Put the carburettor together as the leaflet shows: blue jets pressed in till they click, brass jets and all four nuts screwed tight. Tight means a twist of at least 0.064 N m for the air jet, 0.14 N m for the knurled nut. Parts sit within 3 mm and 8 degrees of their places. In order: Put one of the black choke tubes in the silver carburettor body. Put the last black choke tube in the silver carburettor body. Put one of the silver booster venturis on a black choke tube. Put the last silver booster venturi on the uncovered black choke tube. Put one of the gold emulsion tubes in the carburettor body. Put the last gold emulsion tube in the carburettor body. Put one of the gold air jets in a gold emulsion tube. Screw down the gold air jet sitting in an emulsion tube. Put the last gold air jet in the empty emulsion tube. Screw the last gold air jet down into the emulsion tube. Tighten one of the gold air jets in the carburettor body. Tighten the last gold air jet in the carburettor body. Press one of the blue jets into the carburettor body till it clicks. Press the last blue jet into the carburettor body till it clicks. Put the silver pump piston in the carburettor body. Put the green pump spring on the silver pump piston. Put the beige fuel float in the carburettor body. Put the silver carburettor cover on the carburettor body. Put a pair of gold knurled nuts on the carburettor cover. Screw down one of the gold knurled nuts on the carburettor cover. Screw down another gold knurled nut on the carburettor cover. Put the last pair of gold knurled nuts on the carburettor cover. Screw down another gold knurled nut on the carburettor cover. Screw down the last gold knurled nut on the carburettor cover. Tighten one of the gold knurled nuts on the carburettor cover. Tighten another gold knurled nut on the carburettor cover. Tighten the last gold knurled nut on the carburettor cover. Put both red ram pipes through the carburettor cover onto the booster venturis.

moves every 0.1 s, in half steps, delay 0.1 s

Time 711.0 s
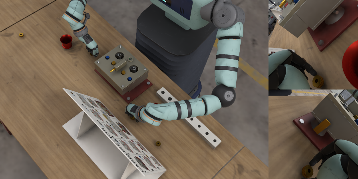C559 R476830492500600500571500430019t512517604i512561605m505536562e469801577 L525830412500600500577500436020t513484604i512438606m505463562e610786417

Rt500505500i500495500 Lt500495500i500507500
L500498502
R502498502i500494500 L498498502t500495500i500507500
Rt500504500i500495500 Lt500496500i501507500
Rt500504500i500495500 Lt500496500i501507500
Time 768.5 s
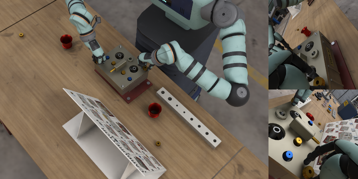C559 R486803463500600500558500419005t500527605i525550605m505538558e458787546 L535802456500600500592500460008t513477604i513450606m505462552e618773411

Rt509511498i494489496
Rt510507500i495492498
Rt510506499
Ri496493497
Rt510507498i496493496
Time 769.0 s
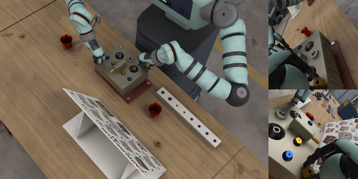C559 R486803463500600500558500419002t503528605i522547606m505538558e458787546 L535802456500600500592500460008t513477604i513450606m505462552e618773411

Ri495493496
Rt511509497
Ri496492497
Rt510511497i496491497
Rt509511497
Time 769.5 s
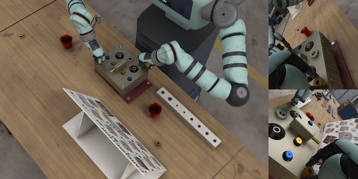C559 R486803463500600500558500419007t508525605i515551605m505538558e458787546 L535802456500600500592500460008t513477604i513450606m505462552e618773411

Rt505500500i498501500
Rt503497500i499504500
Rt502496499i499505499
Rt498497499i502503499
Rt492500500i507501500
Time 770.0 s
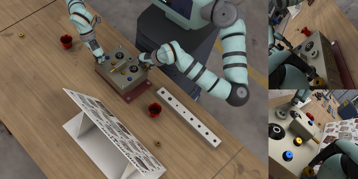C559 R486803463500600500558500419013t513521604i513555605m506538558e458787546 L535802456500600500592500460008t513477604i513450606m505462552e618773411

Rt488503500i511497500
Rt488506500i511494500
Rt494507500i506493500
Rt502509500i500491499
Rt508511499i495489498
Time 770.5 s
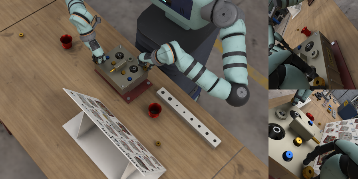C559 R486803463500600500558500419003t500528605i525548605m505538558e458787546 L535802456500600500592500460008t513477604i513450606m505462552e618773411

Rt509511499i494489497
Rt509507499i495493497
Rt509507499
Rt510507498i496493497
Ri495493497
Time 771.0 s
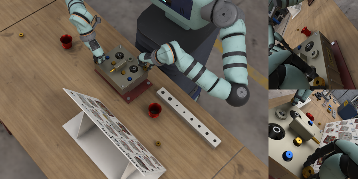C559 R486803463500600500558500419002t504528605i521547605m505538558e458787546 L535802456500600500592500460008t513477604i513450606m505462552e618773411

Rt510508497
Rt510509497i495492496
Rt510511496
hold
Rt508512497
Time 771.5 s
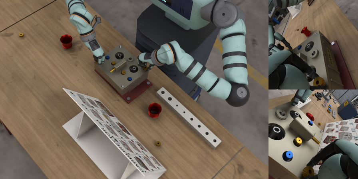C559 R486803463500600500558500419007t510525605i514551605m505538558e458787546 L535802456500600500592500460008t513477604i513450606m505462552e618773411

Rt504499500i499503500
Rt503496500i498505500
Rt500496500i499505500
Rt494498500i504502500
Rt489502500i510498500
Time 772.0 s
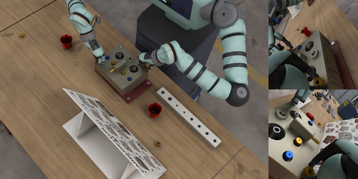C559 R486803463500600500558500419013t512521605i514556605m506538558e458787546 L535802456500600500592500460008t513477604i513450606m505462552e618773411

Rt487506500i512495500
Rt492507500i509493500
Rt499508499i502492499
Rt506510499i496490498
Rt509511498i494489496
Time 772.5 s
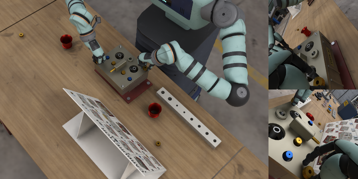C559 R486803463500600500558500419001t501529605i524547605m505538558e458787546 L535802456500600500592500460008t513477604i513450606m505462552e618773411

Rt509507499i495493497
Rt509507499
Rt509507499i495493497
Rt510507498i496493497
Ri495493497
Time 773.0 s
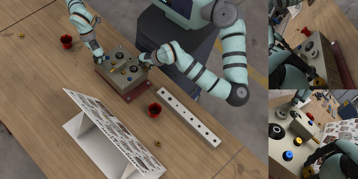C559 R486803463500600500558500419003t504528605i520548605m505538558e458787546 L535802456500600500592500460008t513477604i513450606m505462552e618773411

Rt511509497
Ri496492497
Rt510511497
hold
Rt505500500i498502500
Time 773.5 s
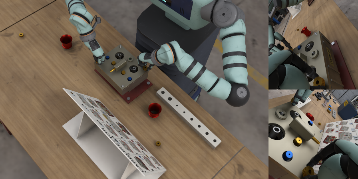C559 R486803463500600500558500419007t510525605i515551606m505538558e458787546 L535802456500600500592500460008t513477604i513450606m505462552e618773411

Rt503497499i498505499
Rt502496499
Rt497497499i502503499
Rt491500500i507500500
Rt487504500i511496500
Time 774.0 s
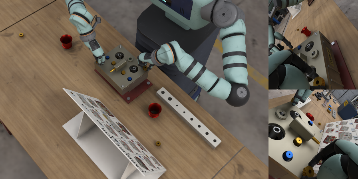C559 R486803463500600500558500419013t510521604i516555605m505538558e458787546 L535802456500600500592500460008t513477604i513450606m505462552e618773411

Rt488506500i511494500
Rt495508500i505493500
Rt503510500i498491499
Rt509512499i494489497
Rt511507500
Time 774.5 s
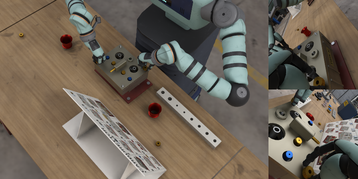C559 R486803463500600500558500419000t501529605i523547605m505538558e458787546 L535802456500600500592500460008t513477604i513450606m505462552e618773411

Ri496493498
Rt509506499
Rt509507498i495493497
Rt510508497 Lt500489497
Rt511508497i495493496
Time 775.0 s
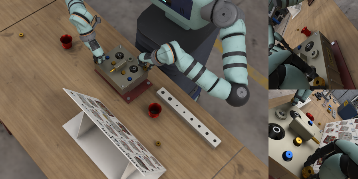C559 R486803463500600500558500419003t504527605i520548605m505538558e458787546 L535802456500600500592500460008t513477604i513450606m505462552e618773411

Ri496492496
Rt510510497i496491497
Rt509511497
Rt505500500i498501500
Rt504498500i499503500
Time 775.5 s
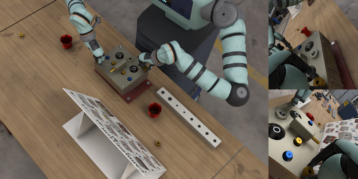C559 R486803463500600500558500419008t511524605i513551606m506538558e458787546 L535802456500600500592500461008t513477604i513450606m505462552e618773411

Rt502496499i499505499
Rt499497499i501504499
Rt493499500i506502500
Rt489503500i511498500
Rt488506500i512494500
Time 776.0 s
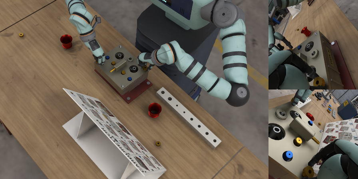C559 R486803463500600500558500419013t507521605i518556605m505538558e458787546 L535802456500600500592500461008t513477604i513450606m505462552e618773411

Rt492507500i507493500
Rt499509500i500491499
Rt507511499i495489497
Rt509511499i494489497
Rt510507499i496493498
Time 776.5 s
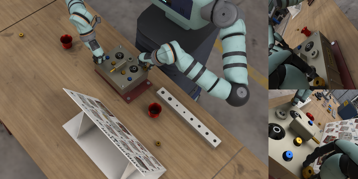C559 R486803463500600500558500419000t502529605i523546605m505538558e458787546 L535802456500600500592500461008t513477604i513450606m505462552e618773411

Ri495493498
Rt510507498
Rt510507498i495493497
Rt510508497i495493496
Rt511509497
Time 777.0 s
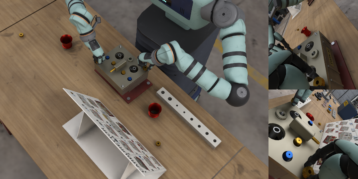C559 R486803463500600500558500419004t505526605i519549606m505538558e458787546 L535802456500600500592500461008t513477604i513450606m505462552e618773411

Ri496492496
Rt510511497
hold
Rt504499500i499502500
Rt502496499i499505500
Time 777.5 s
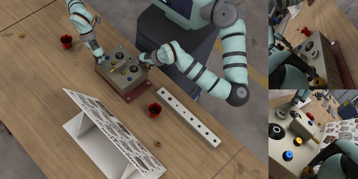C559 R486803463500600500558500419008t513524605i513552605m506538558e458787546 L535802456500600500592500461008t513477604i513450606m505462552e618773411

Rt500496500
Rt496498500i504503500
Rt490501500i509499500
Rt487505500i512495500
Rt490507500i510493500
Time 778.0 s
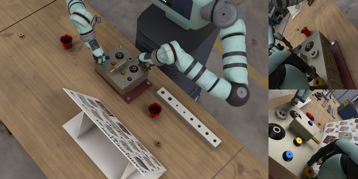C559 R486803463500600500558500419011t505522605i521554605m505538558e458787546 L535802456500600500592500461008t513477604i513450606m505462552e618773411

Rt496508499i503492499
Rt504510499i497490498
Rt509511499i494489497
Rt510507500i495492498
Rt509507499
Rt509507499i495493497
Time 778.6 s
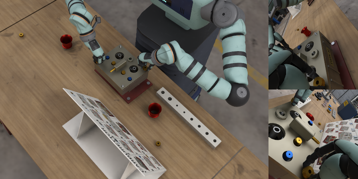C559 R486803463500600500558500419001t503528605i523547605m505538558e458787546 L535802456500600500592500461008t513477604i513450606m505462552e618773411

Rt509507498i495493496 Lt502489497
Rt510508497i495493496
Rt511509497i496493496
Rt511510497i496492497
hold
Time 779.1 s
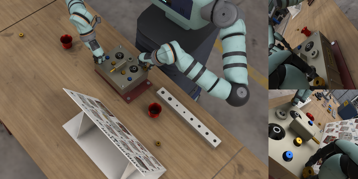C559 R486803463500600500558500419006t507526605i517550605m505538558e458787546 L535802456500600500592500460008t513477604i513450606m505462552e618773411

hold
Rt504500500i498501500
Rt503497500i498503500
Rt503496499i499505499
Rt499497499i502503499
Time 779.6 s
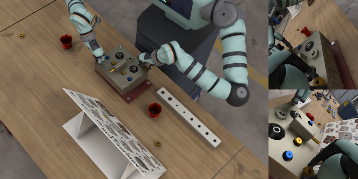C559 R486803463500600500558500419010t513523605i513553606m506538558e458787546 L535802456500600500592500460008t513477604i513450606m505462552e618773411

Rt492499500i507501500
Rt488503500i511497500
Rt487506500i511494500
Rt494508500i506493500
Rt501510500i499491499
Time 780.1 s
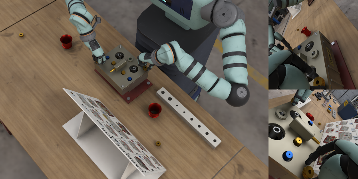C559 R486803463500600500558500419008t501524605i525552605m505538558e458787546 L535802456500600500592500460008t513477604i513450606m505462552e618773411

Rt508511499i495489497
Rt509511498i494489496
Rt510507499i496493498
Ri495494498
Rt510507498i495494497
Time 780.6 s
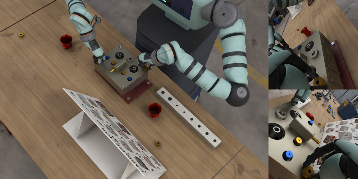C559 R486803463500600500558500419001t503529605i523547605m505538558e458787546 L535802456500600500592500460008t513477604i513450606m505462552e618773411

Rt510507498
Rt511508497i496493496
Ri496492497
Rt510510497i496491497
Rt509511497
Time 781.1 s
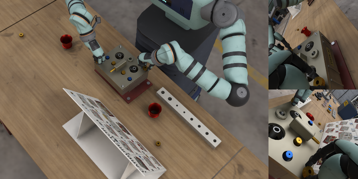C559 R486803463500600500558500419006t508525605i517550605m505538558e458787546 L535802456500600500592500460008t513477604i513450606m505462552e618773411

hold
Rt503498500i498503500
Rt502496499i498505499
Rt501496499i500505499
Rt495498500i505502500
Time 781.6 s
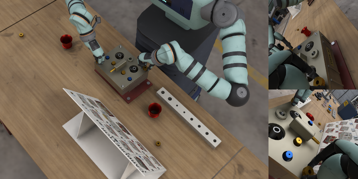C559 R486803463500600500558500419011t513522605i513554605m506538558e458787546 L535802456500600500592500460008t513477604i513450606m505462552e618773411

Rt490502500i510499500
Rt487506500i512495500
Rt491507500i508493500
Rt498508500i502492499
Rt506510499i496490498
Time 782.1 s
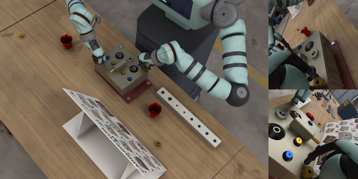C559 R486803463500600500558500419006t500526605i525551605m505538558e458787546 L535802456500600500592500460008t513477604i513450606m505462552e618773411

Rt509511499i494489497
Rt509507499i495493498
Rt509507499
Rt509507498i496493497
Rt510507498i496493497
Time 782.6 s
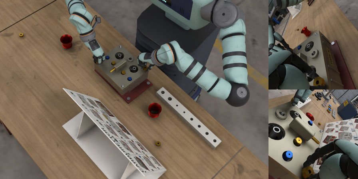C559 R486803463500600500558500419002t503528605i522547605m505538558e458787546 L535802456500600500592500460008t513477604i513450606m505462552e618773411

Ri495493496
R500498502t510509497
Rt511510497i496492496
Ri497491497
hold
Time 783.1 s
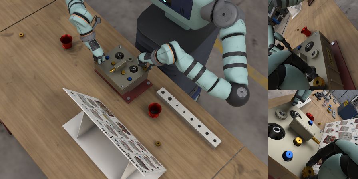C559 R486803463500600500558500419006t509525605i516551605m505538558e458787546 L535802456500600500592500460008t513477604i513450606m505462552e618773411

Rt504500500i498501500
Rt503497500i499504500
Rt501496500i499505500
Rt497497500i503503500
Rt491500500i508500500
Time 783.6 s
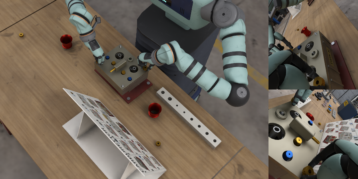C559 R486803463500600500558500419012t513522605i513555605m506538558e458787546 L535802456500600500592500460008t513477604i513450606m505462552e618773411

Rt488504500i512496500
Rt489506499i511494499
Rt495508499i505493499
Rt503510499i498491498
Rt508511499i494489497
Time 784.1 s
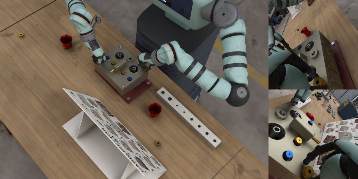C559 R486803463500600500558500419004t500527604i526549605m505538558e458787546 L535802456500600500592500460008t513477604i513450606m505462552e618773411

Rt510507500i494491498
Ri495493498
Rt509507499
Rt509508498i496493497
Rt510508497i496493496
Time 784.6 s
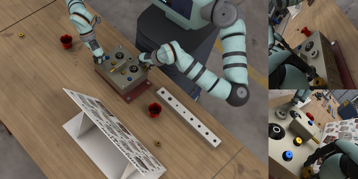C559 R486803463500600500558500419002t504528605i521548605m505538558e458787546 L535802456500600500592500460008t513477604i513450606m505462552e618773411

Rt510509497i495493496
Rt511509497
Ri496491497
Rt509511497
Rt504500499i498501500
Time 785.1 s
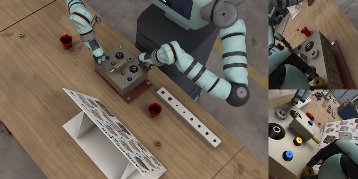C559 R486803463500600500558500419007t510525605i514551605m505538558e458787546 L535802456500600500592500460008t513477604i513450606m505462552e618773411

Rt503498500i499503500
Rt502496500i500505500
Rt499497500i501503500
Rt493499500i506501500
Rt488503500i510497500
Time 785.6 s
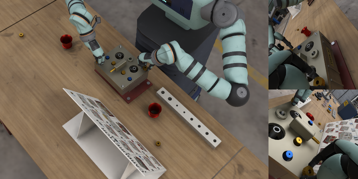C559 R486803463500600500558500419013t513521605i513556605m506538558e458787546 L535802456500600500592500460008t513477604i513450606m505462552e618773411

Rt487506500i512494500
Rt492507499i507493499
Rt500509499i501492498
Rt507511499i495490498
Rt509511499i494489497
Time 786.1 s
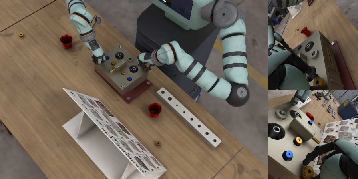C559 R486803463500600500558500419001t501529604i524547604m505538558e458787546 L535802456500600500592500460008t513477604i513450606m505462552e618773411

Rt509507500i495493498
Rt509507499
Rt510507498i496493497
Ri495493497
Rt511508497i495493496
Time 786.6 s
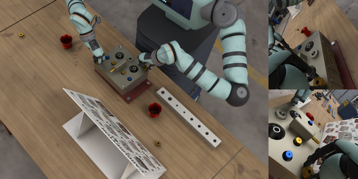C559 R486803463500600500558500419002t504528605i521548605m505538558e458787546 L535802456500600500592500460008t513477604i513450606m505462552e618773411

Ri495492496
Rt510510497i496491496
Rt510511497
hold
Rt504499499i499502500
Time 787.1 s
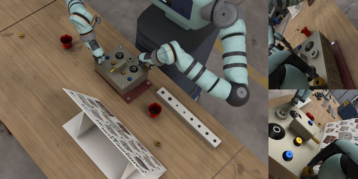C559 R486803463500600500558500419007t511525605i513551605m506538558e458787546 L535802456500600500592500460008t513477604i513450606m505462552e618773411

Rt502496499i499505500
Rt500496500
Rt496498500i504503500
Rt490501500i509499500
Rt487505500i512495500
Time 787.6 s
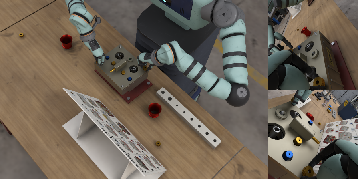C559 R486803463500600500558500419013t511521605i514556605m506538558e458787546 L535802456500600500592500460008t513477604i513450606m505462552e618773411

Rt490507500i510493500
Rt497508500i504493499
Rt504510499i497491498
Rt508511499i493489497
Rt510507499i495492498
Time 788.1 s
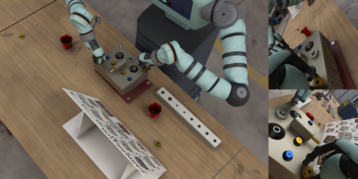C559 R486803463500600500558500419001t502529605i524547605m505538558e458787546 L535802456500600500592500460008t513477604i513450606m505462552e618773411

hold
Ri496493497
Rt509507498
Rt510508497i495493496
Rt510509497i495492496
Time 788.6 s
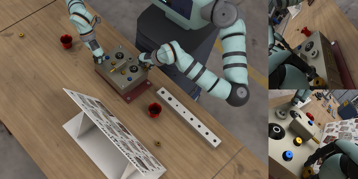C559 R486803463500600500558500419004t505527605i520549605m505538558e458787546 L535802456500600500592500460008t513477604i513450606m505462552e618773411

Rt510510497
Rt510511497i497491497
hold
Rt505500500i498501500
Rt503497500i498504500
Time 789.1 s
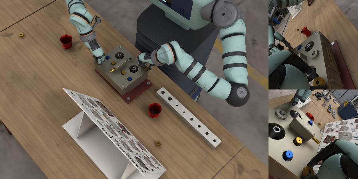C559 R486803463500600500558500419007t511525605i514552606m505538558e458787546 L535802456500600500592500460008t513477604i513450606m505462552e618773411

Rt502496500i498505500
Rt498497499i501503499
Rt493499500i507501500
Rt488503500i511497500
Rt488506500i512494500
